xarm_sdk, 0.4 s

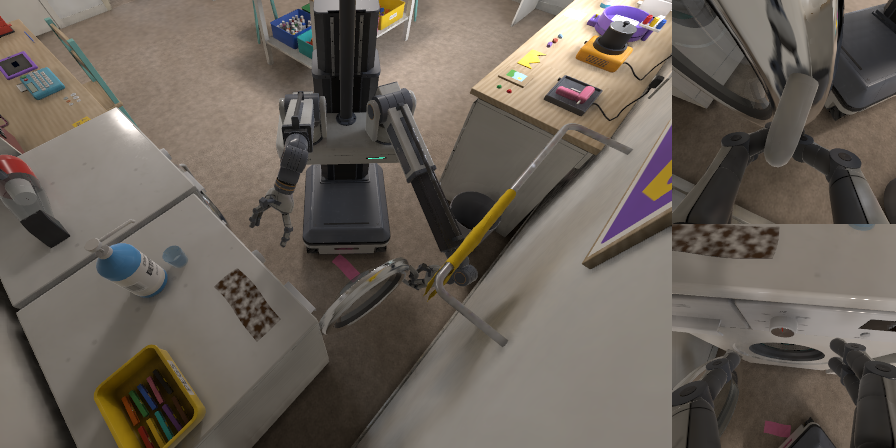R 574 -255 840, 50 -39 -77, -60 -80 2, 100, tips 0 -59 147, 12 58 148, -12 58 148. L 580 257 454, -29 -58 -77, -90 44 0, 0, tips 0 2 139, 12 11 132, -12 -18 147. Camera 1032 -39 1644, -51 -1 -86, 1 100 -2
right.set_servo_cartesian([574.5, -255.3, 840.3, 178.5, -39.5, -35.6])
right.set_gripper_position(672)
right.move_thumb(0.0, -58.6, 147.1)
right.move_index(11.5, 58.3, 148.0)
right.move_middle(-11.5, 58.2, 148.0)
left.set_servo_cartesian([580.4, 256.9, 454.0, 179.8, -40.1, -116.1])
left.set_gripper_position(0)
left.move_thumb(0.0, 2.2, 138.6)
left.move_index(11.5, 11.5, 132.4)
left.move_middle(-11.5, -17.8, 147.1)

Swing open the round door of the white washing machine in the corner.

right.set_servo_cartesian([584.5, -256.7, 794.4, 178.8, -42.0, -42.6])
right.set_gripper_position(754)
right.move_thumb(0.0, -65.1, 145.5)
right.move_index(11.5, 64.0, 147.0)
right.move_middle(-11.5, 64.0, 147.0)
left.set_servo_cartesian([571.7, 309.3, 506.8, 180.4, -38.5, -103.8])
left.set_gripper_position(421)
left.move_thumb(0.0, 31.9, 145.6)
left.move_index(11.5, -56.0, 145.0)
left.move_middle(-11.5, -40.9, 145.0)
